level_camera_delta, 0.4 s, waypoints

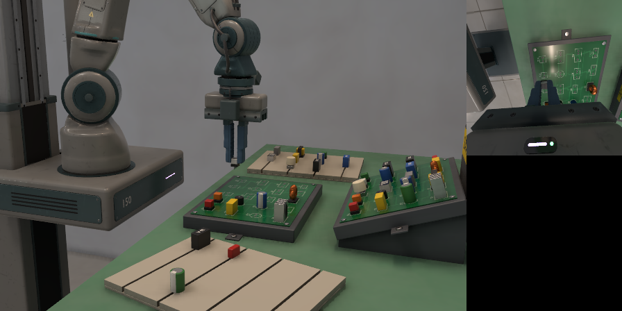R 6 241 972, -1 100 0, 94 0 -33, 12. Camera 327, 0 24 97, 100 -1 0

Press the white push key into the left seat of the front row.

R500508501500500500488
